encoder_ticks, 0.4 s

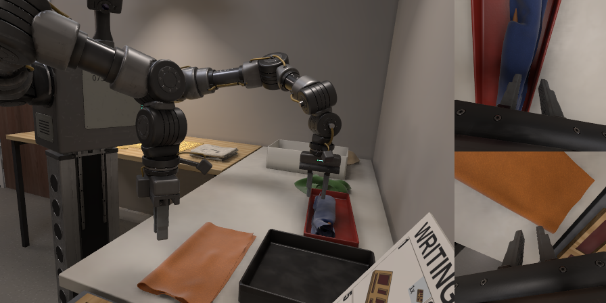R joints 107 18 -115 102 -68 12 110, 516 -145 871, 0 0 -100, 89 -45 0, 22. L joints 105 27 -127 69 -66 23 64, 632 339 858, 0 0 -100, -93 -36 0, 31. Torso joints 654. Base. Camera 963 -494 1161, -62 76 -22, 77 64 5
3264,2252,745,3211,1272,2180,3301,22,3244,2358,602,2838,1297,2305,2774,31,654,0,0,2048

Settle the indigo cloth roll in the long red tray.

3261,2252,744,3210,1274,2178,3300,22,3190,2315,617,2677,1276,2329,2681,34,656,0,0,2048
